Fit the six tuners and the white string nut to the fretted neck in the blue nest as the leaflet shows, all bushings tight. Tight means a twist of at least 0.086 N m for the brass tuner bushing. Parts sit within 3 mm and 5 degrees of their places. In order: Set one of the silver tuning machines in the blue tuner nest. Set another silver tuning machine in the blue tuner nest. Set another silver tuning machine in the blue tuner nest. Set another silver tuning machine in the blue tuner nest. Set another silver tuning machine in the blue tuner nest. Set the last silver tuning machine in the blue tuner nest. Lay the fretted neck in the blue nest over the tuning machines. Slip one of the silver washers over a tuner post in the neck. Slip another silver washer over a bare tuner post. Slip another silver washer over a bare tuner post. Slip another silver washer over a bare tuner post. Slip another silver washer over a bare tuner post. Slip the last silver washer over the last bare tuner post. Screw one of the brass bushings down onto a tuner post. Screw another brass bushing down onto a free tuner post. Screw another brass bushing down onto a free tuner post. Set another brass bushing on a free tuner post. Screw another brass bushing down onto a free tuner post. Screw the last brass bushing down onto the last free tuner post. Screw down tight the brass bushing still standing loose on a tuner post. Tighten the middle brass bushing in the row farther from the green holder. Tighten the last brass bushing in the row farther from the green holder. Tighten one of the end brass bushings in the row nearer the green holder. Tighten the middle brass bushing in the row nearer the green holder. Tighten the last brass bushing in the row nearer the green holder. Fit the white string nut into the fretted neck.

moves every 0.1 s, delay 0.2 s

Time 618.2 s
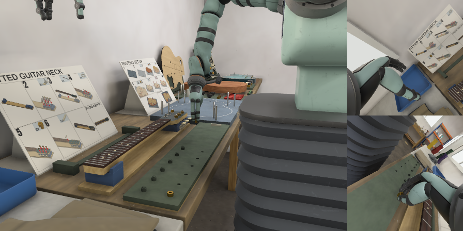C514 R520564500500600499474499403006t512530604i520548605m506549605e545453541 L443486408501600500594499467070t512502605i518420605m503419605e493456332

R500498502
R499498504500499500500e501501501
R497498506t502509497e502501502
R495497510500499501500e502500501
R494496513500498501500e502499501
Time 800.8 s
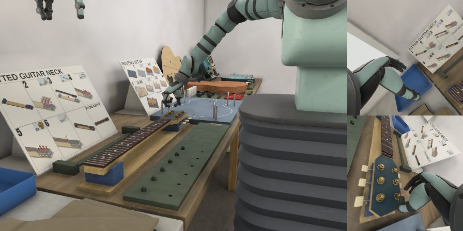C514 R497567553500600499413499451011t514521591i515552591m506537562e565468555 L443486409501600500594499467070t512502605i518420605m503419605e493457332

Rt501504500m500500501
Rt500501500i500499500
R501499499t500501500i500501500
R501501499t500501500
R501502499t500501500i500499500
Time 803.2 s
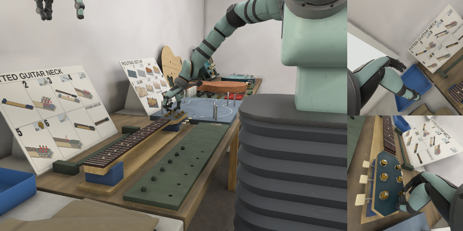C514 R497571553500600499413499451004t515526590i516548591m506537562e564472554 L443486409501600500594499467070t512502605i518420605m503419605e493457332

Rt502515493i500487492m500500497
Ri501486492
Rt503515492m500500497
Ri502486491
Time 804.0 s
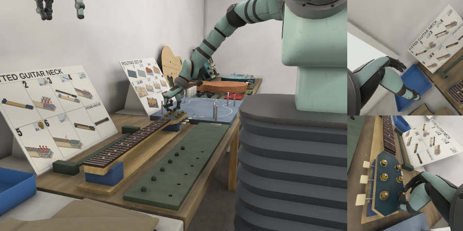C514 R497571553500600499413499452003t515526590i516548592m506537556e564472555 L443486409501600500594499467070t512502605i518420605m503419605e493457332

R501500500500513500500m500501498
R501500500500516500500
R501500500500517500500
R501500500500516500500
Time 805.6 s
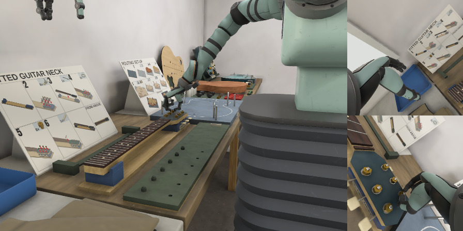C514 R497571553499600499400500506004t515527590i516548592m506538553e568470556 L443486409501600500594499467070t512502605i518420605m503419605e493457332

R501500499501515500500e497502499
R501500500501515500500e497502499
R501500499500516500500e497503499
R501500499500516500500e496503498
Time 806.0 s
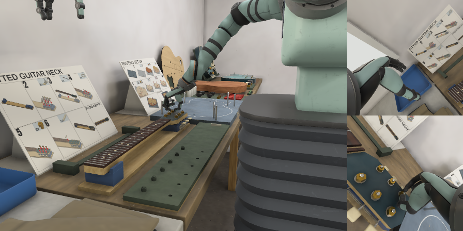C514 R497571554499600500404499526004t514527590i515548592m506538553e568471556 L443486409501600500594499467070t512502605i518420605m503419605e493457332

R501500499500515500500e495503498
R501499499500515500500
R501499499500512500500
R500499499500509500500
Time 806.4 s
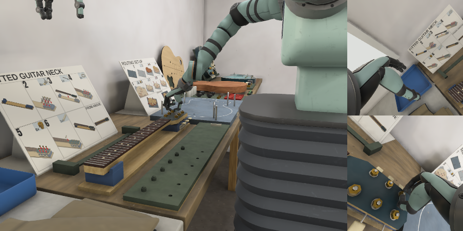C514 R498571554499600499413500549004t515527590i515548592m506538553e566472556 L443487409501600500594499467070t512502605i518420605m503419605e493457332

R500499499500506500500
hold
hold
R501499499501503500500
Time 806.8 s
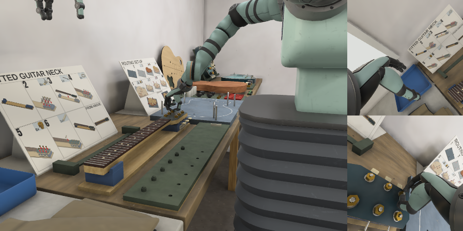C514 R498571554500600499419500559004t514527590i515548592m506538553e566472555 L443486409501600500594499467070t512502605i518420605m503419605e493457332

R501499499501508500500
R501499499500512500500
R501499499500514500500
R501499499500515500500
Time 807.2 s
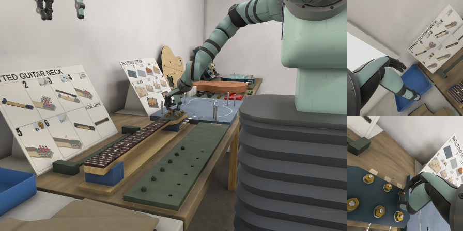C514 R498571554500600500424500565004t515527590i515548592m506538553e565473555 L443486409501600500594499467070t512502605i518420605m503419605e493457332

R501499499500515500500
R501499499500515500500e488503494
R501499499501515500500
R500499499501515500500
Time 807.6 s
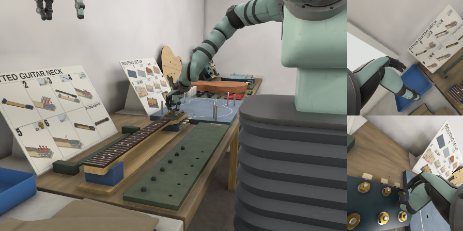C514 R498571554500600499441500581004t515527590i516548592m506538553e561474553 L443486409501600500594499467070t512502605i518420605m503419605e493457332

R501499499500515500500
R500499499500513501500
R500499499500510500500
hold
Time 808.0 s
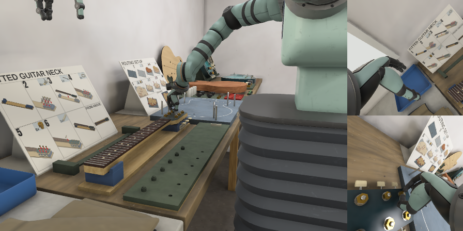C514 R498571554499600500461500592004t514527590i516548592m506538553e558475552 L443486409501600500594499467070t512502605i518420605m503419605e493457332

R500499499500502500500
hold
hold
R500499499500503500500
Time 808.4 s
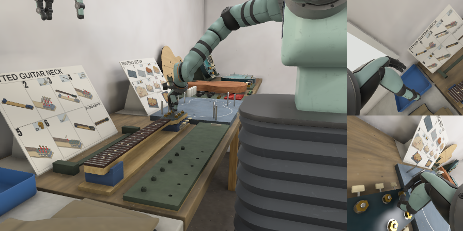C514 R498571554499600500468500595004t514527590i516548592m506538553e557476551 L443486409501600500594499467070t512502605i518420605m503419605e493457332

R500499499500508500500t503516491i503487492
R500499499500512500500
R501499499500514500500
R501499499500515500500
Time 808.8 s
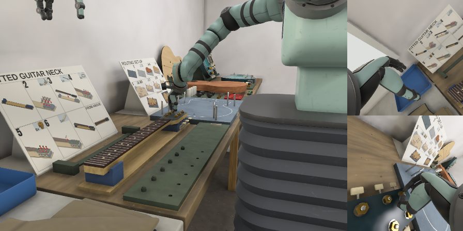C514 R499571554499600500476500597004t514527590i515548592m506538553e556476550 L443486409501600500594499467070t512502605i518420605m503419605e493457332

R501499499500515500500
R501499499500513500500
R500499499501510500500e490501493
R500499499500506500500
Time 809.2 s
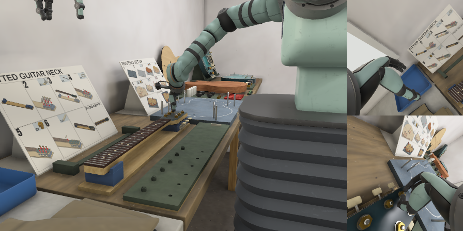C514 R499571554499600500498500600003t514527590i515548592m506538553e552477548 L443486409501600500594499467070t512502605i518420605m503419605e493457332

R500499499500502500500
hold
hold
Rt502508496i502493496
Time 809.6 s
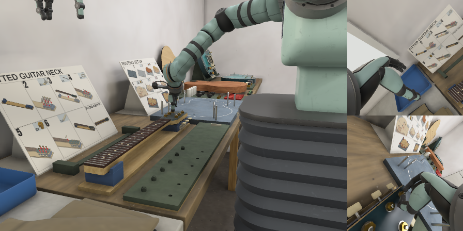C514 R499571554499600500505500600003t513527590i515548592m506538553e551477547 L443486409501600500594499467070t512502605i518420605m503419605e493457332

Rt500500501i500499500
Rt500499500i500501500
R500500499t500498500i500502500
Rt500497500i499503500
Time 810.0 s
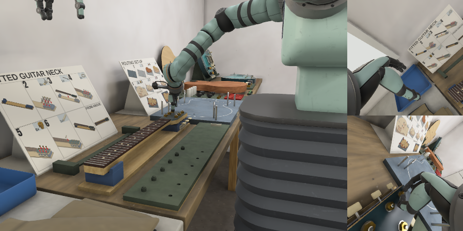C514 R499571554499600500505500600004t513527591i516548592m506538553e551477547 L443486409501600500594499467070t512502605i518420605m503419605e493457332

hold
Rt500499500
Rt500501500
Ri500501500m500499504
Rt501502500m500498506
